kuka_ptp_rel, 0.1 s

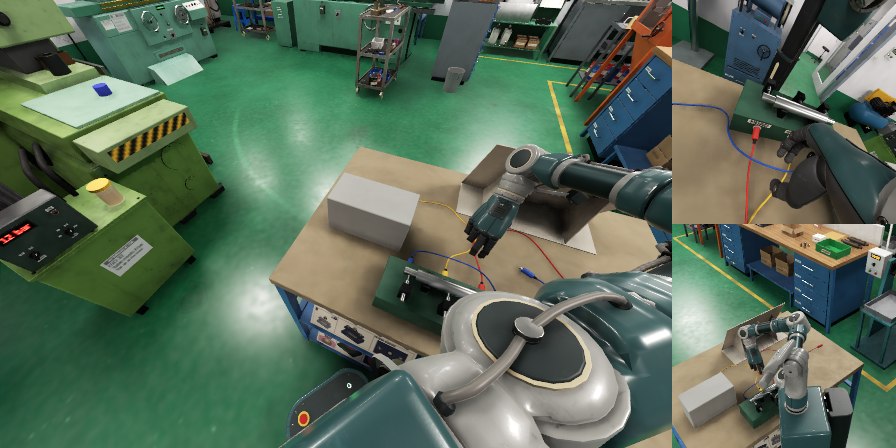R joints 67 106 -93 86 124 -93 -129, 198 -536 108, -10 -3 -99, -26 97 0, 31, tips 15 24 124, 23 70 125, 6 69 126, -10 40 66, -21 39 59. Torso joints 753. Base. Head -30 52. Camera 118 -42 617, 53 -30 -79, -50 -87 0

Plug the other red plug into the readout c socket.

PTP_REL {A1 -0.02, A2 0.13, A3 0.00, A4 0.09, A5 -0.02, A6 -0.01, A7 -0.04}
GRIP(31.2)
SET_base({forward -19.4, left -13.9, turn_left 0.00})
